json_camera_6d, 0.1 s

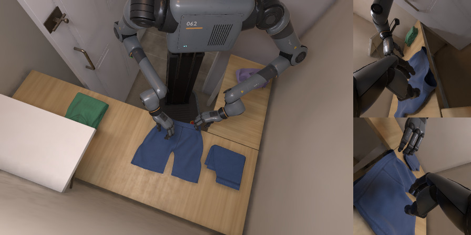R -67 75 1014, -20 68 71, 89 42 -16, 35, tips 16 21 123, 26 72 124, 6 73 124, -15 73 121. L 140 44 1062, -30 64 71, 95 15 26, 39, tips 17 -19 123, 26 -75 125, 6 -75 125, -15 -75 121. Base. Camera 1887, 8 -33 -94
{"right": {"position": [-0.067, 0.075, 1.014], "rotation": [0.404, -0.603, 0.688, 0.893, 0.421, -0.156], "gripper": 0.035, "thumb": [0.016, 0.021, 0.123], "index": [0.026, 0.072, 0.124], "middle": [0.006, 0.073, 0.124], "ring": [-0.015, 0.073, 0.121]}, "left": {"position": [0.140, 0.044, 1.062], "rotation": [-0.065, -0.754, 0.653, 0.953, 0.147, 0.264], "gripper": 0.039, "thumb": [0.017, -0.019, 0.123], "index": [0.026, -0.075, 0.125], "middle": [0.006, -0.075, 0.125], "ring": [-0.015, -0.075, 0.121]}, "base": [0.000, 0.000, 0.000]}

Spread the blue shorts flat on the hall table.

{"right": {"position": [-0.056, 0.099, 1.007], "rotation": [0.408, -0.623, 0.667, 0.892, 0.427, -0.148], "gripper": 0.035, "thumb": [0.016, 0.021, 0.123], "index": [0.026, 0.071, 0.124], "middle": [0.006, 0.073, 0.124], "ring": [-0.015, 0.073, 0.121]}, "left": {"position": [0.141, 0.046, 1.063], "rotation": [-0.018, -0.789, 0.614, 0.959, 0.160, 0.234], "gripper": 0.041, "thumb": [0.017, -0.018, 0.123], "index": [0.026, -0.075, 0.125], "middle": [0.006, -0.075, 0.125], "ring": [-0.015, -0.075, 0.121]}, "base": [0.000, 0.000, 0.000]}
